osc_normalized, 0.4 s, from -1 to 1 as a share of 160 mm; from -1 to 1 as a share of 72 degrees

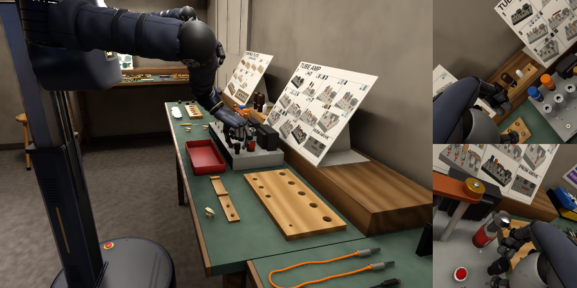R 525 -54 90, 10 -4 -99, 91 -41 11, 33, tips 14 23 124, 24 71 126, 6 71 125, -9 40 66, -21 39 60. L 459 331 316, 0 -1 -100, -100 0 0, 31, tips 15 -24 124, 24 -69 125, 6 -70 125, -10 -40 66, -21 -39 59. Base. Camera 402 -915 450, 5 92 -38, 100 -6 0

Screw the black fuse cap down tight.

[-0.004, -0.001, 0.002, -0.003, -0.001, 0.093, 0.68, 0.001, 0.040, 0.000, -0.003, -0.059, 0.001, 0.000, -0.042, 0.000, 0.000, 0.000, 0.000, 0.000, 0.000, 0.000, 0.000, 0.000, 0.000, 0.000, 0.000, 0.000, 0.36, 0.000, 0.000, 0.000, 0.000, 0.000, 0.000, 0.000, 0.000, 0.000, 0.000, 0.000, 0.000, 0.000, 0.000, 0.000, 0.000, 0.000, 0.000]
